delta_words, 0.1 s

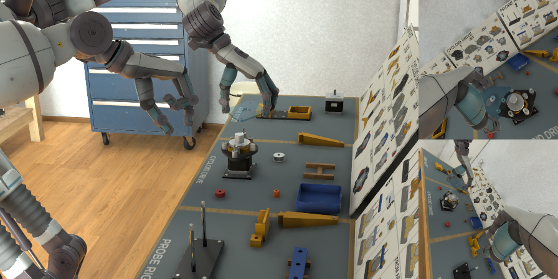R -81 433 1180, 29 95 -13, 85 -20 48, 11, tips 22 36 153, 23 81 155, 9 54 92. L 77 535 1545, 0 100 0, -97 0 26, 88, tips 22 -4 154, 34 -112 155, 9 -111 154. Base. Camera 691, -1 37 93, 100 4 0

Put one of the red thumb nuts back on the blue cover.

R up 1 tipaway 0 open 1t500499500i500500500m499500500 L left 13 down 8 near 33 ccw 1 close 15t501474499i499513500m500513498 B500500500
